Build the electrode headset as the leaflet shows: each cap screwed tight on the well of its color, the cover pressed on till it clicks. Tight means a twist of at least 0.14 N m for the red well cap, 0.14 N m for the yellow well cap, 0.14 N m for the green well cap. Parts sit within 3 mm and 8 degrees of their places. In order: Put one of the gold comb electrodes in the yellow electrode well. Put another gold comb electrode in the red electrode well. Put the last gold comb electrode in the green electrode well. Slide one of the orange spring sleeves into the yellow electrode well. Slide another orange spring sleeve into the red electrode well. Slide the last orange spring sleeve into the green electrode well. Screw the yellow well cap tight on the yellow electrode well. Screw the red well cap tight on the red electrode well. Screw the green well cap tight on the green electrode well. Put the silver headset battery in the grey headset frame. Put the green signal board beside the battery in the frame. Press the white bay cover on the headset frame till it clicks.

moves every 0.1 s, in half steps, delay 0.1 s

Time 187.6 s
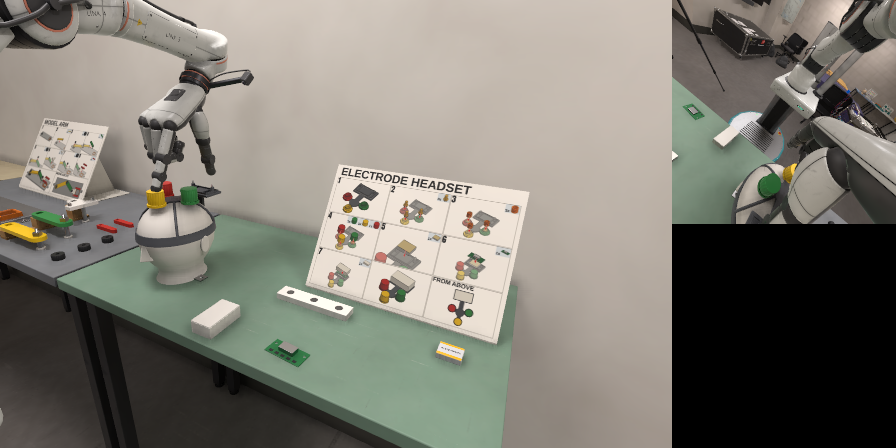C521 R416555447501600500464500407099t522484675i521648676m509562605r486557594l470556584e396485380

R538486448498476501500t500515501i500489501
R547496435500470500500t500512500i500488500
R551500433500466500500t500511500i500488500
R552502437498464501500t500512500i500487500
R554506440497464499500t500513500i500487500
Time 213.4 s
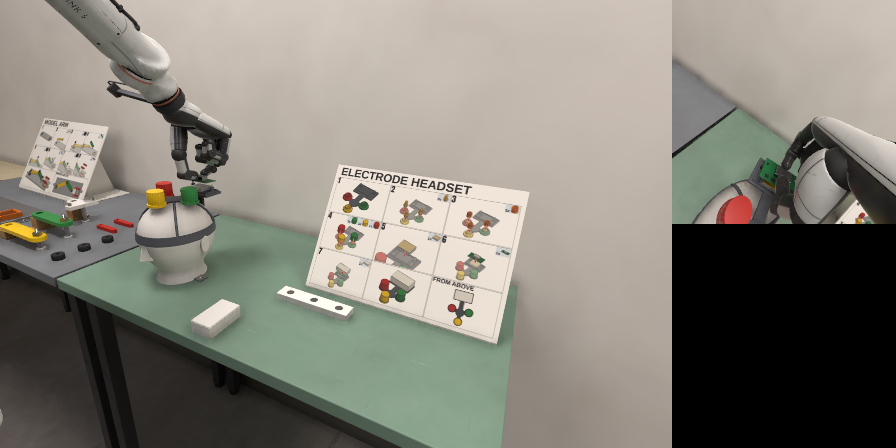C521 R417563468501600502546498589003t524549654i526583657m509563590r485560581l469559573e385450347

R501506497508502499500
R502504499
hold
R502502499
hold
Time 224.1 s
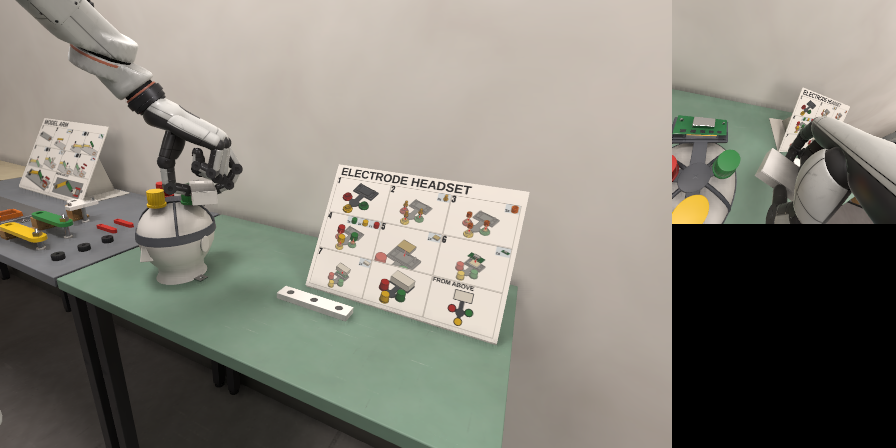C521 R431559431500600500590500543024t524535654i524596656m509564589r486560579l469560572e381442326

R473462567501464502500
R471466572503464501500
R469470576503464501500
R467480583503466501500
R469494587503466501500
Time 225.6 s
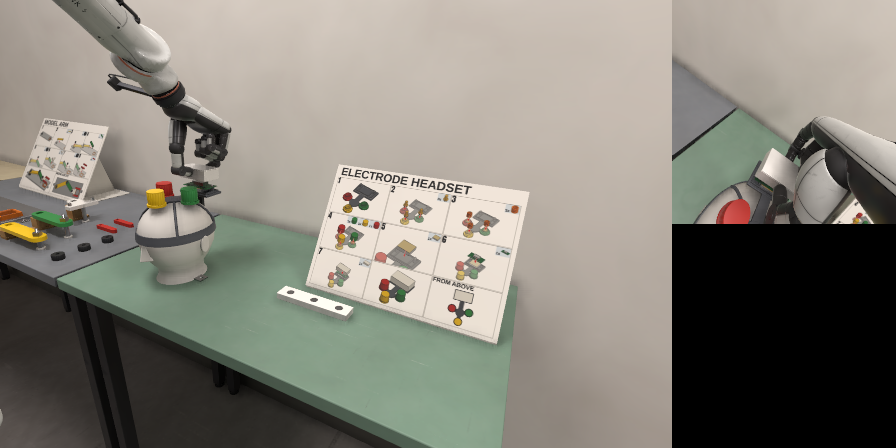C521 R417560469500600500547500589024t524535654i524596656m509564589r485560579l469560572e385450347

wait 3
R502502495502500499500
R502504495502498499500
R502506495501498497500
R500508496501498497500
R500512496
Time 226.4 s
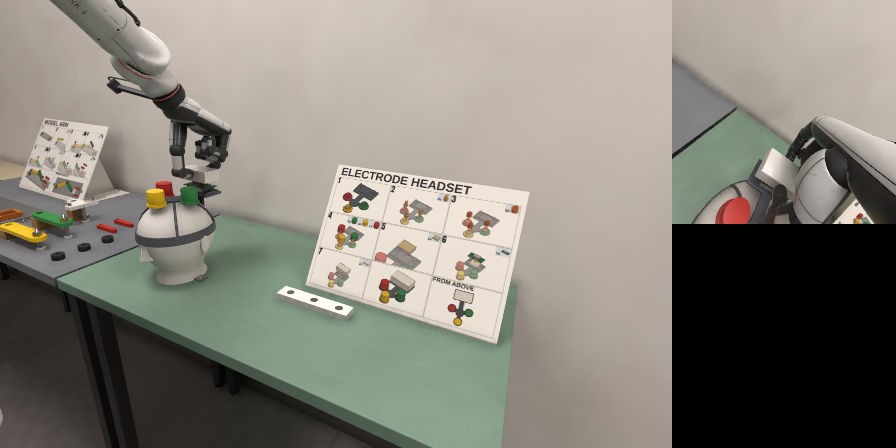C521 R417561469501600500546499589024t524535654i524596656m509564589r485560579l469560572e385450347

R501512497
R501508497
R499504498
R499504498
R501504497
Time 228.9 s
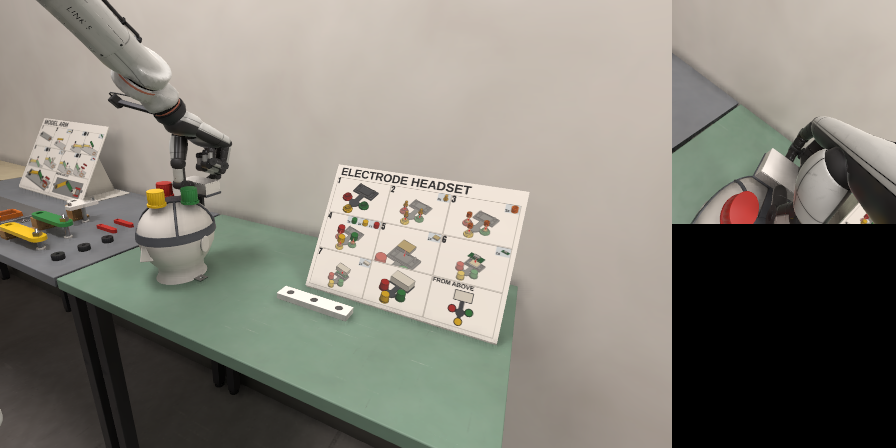C521 R417568468502600501545499589025t524534654i524596656m509564589r485560579l469560572e386451349

Rt500498500i500501500
Rt500498500i500501500
Rt500497501i500502500
Rt496496506i498506506m500499505r500498503l500499502
Rt497498505i498506507m500498510r500497509l501497507
Rm500497511r500500507l501498505
R499494498t500500501i500501501m499500509r500499504l501498508
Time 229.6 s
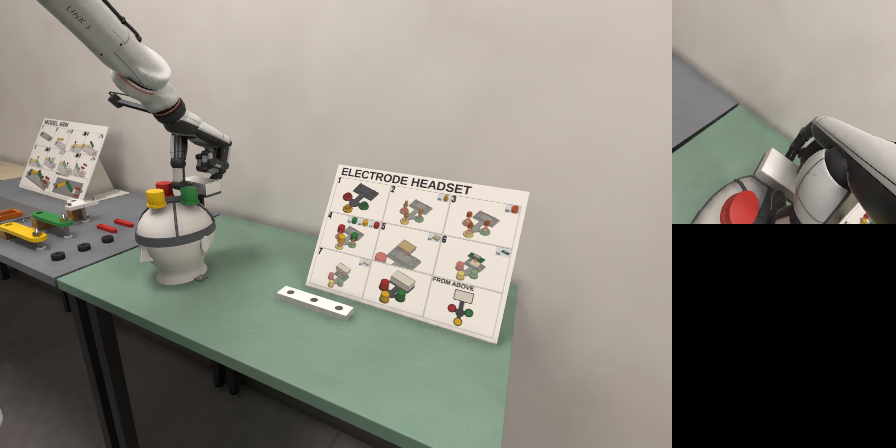C521 R417568468502600500545499589033t521529659i522604661m509562594r486558583l469558575e386451349

R499478498m499500506r500500503l501499506
R498458496t500498504i500502503
R493440479t500495511i499507514m500500502r500500503l500500502
R485434458t500490515i499511515r500500503l500499502
R481432438t501491511m500500501r500500503
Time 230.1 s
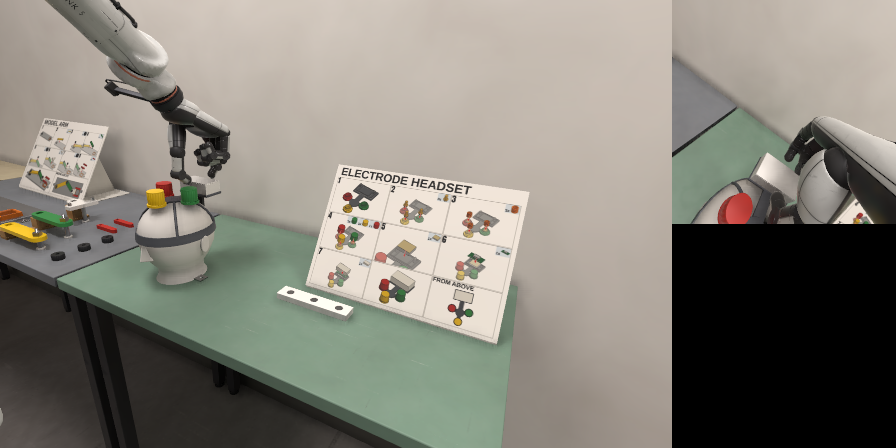C521 R416560467502600501545499589037t521526665i521608669m509561604r486558590l470556583e384449344

R482436427t500495505i500504503r500500503
R481440421t503498501i500502500
R481446421t503498501
R479456420t500497501
R476466423t498498500
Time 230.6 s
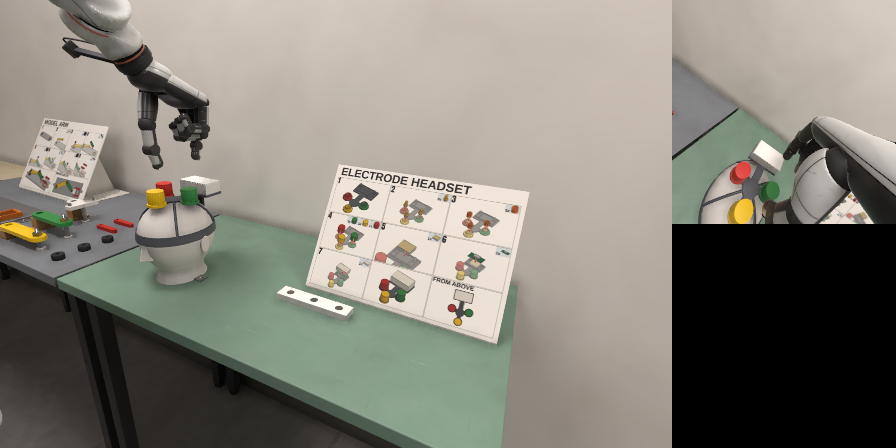C521 R411543448502600502545497589051t523517676i521618678m509561605r486558594l470555585e379440321

R482486442
R491502460
R496508482
hold
hold
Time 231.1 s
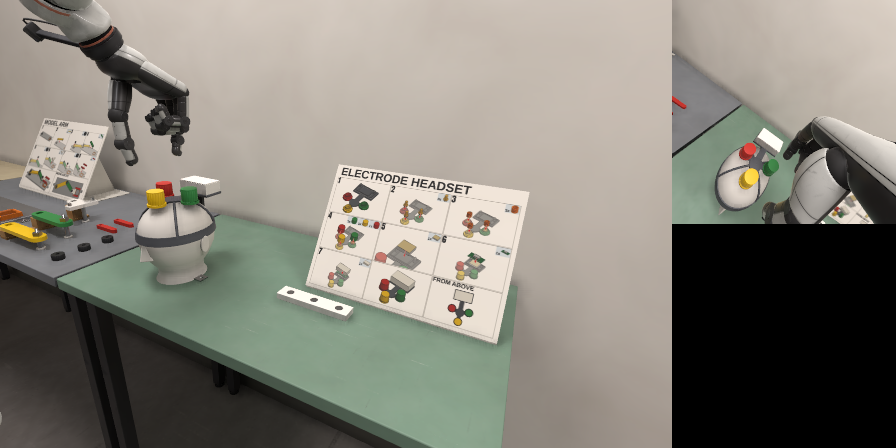C521 R407540435502600502545498589053t522515676i521618678m509561605r486558594l470555585e376439307

R501500497
R501500497
hold
hold
hold
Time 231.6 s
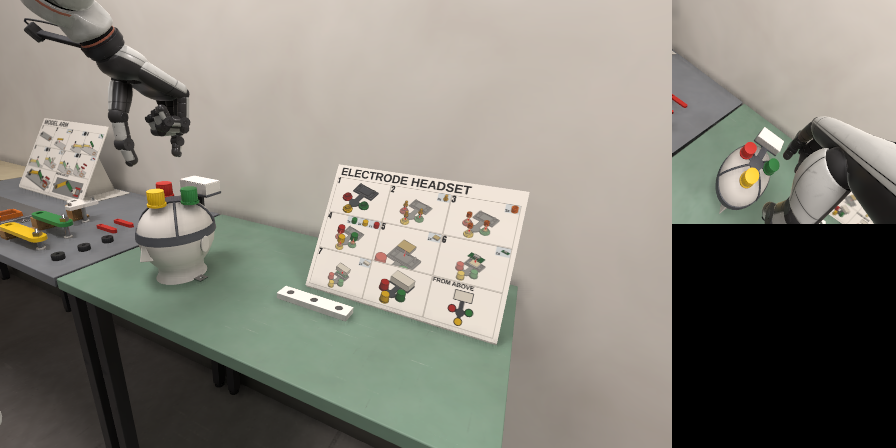C521 R407540435502600501545499589053t522515676i521618678m509561605r486558594l470555585e376439308

hold
hold
hold
hold
hold
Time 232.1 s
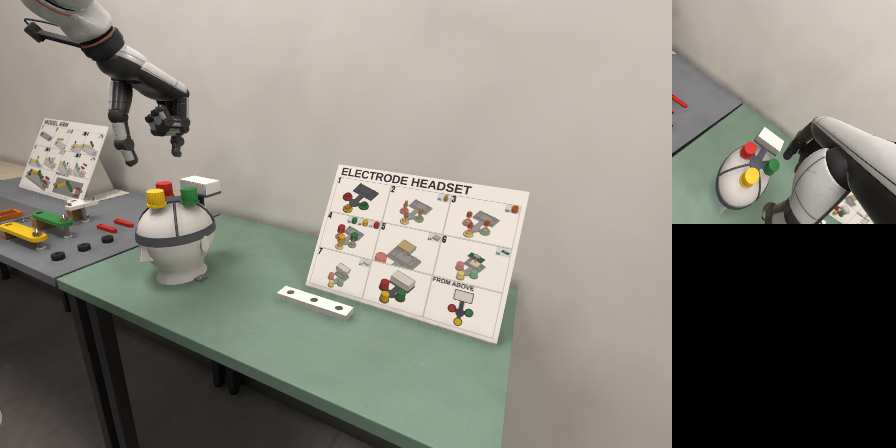C521 R407540435502600501545499589053t522515676i521618678m509561605r486558594l470555585e376439308

done
